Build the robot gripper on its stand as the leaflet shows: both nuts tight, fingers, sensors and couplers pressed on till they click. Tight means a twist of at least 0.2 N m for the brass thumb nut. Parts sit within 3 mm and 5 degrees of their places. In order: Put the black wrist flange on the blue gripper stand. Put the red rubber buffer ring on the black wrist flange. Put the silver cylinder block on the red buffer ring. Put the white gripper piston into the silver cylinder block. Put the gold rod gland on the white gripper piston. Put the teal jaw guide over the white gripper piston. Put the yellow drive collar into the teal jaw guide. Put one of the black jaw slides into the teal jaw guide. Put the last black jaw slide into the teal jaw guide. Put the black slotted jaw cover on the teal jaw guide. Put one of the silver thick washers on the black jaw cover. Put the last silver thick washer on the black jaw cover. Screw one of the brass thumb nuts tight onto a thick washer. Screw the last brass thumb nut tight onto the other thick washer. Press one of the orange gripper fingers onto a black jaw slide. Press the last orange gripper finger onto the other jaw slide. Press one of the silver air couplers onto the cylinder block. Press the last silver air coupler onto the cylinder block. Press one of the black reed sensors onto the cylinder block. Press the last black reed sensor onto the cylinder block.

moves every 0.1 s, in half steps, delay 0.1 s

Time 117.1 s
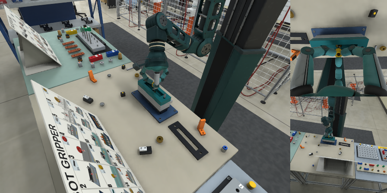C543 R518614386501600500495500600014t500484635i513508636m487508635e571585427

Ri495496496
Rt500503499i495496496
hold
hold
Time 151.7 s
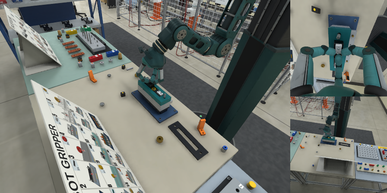C543 R515615392495600493599506516009t500483637i514508637m495503631e593583424

R500506500506500491500i493491493
R500506500505500493500i493491493
R501502503t500508495i493491494
Ri494491494
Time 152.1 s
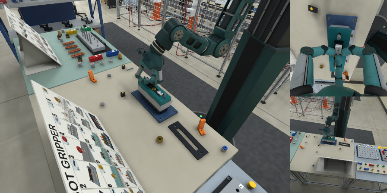C543 R514616392500600497599501516009t500483637i514508636m495503631e591583423

Ri494491494
Ri494491494
Ri494491494
Ri494491494
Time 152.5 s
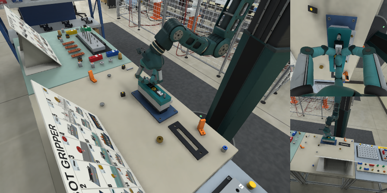C543 R514616392500600496599501516009t500483637i514508636m495503631e591583423

Ri494491494
Ri494491494
R505502498i494491494
Ri494491494
Ri494491494
Ri494491494
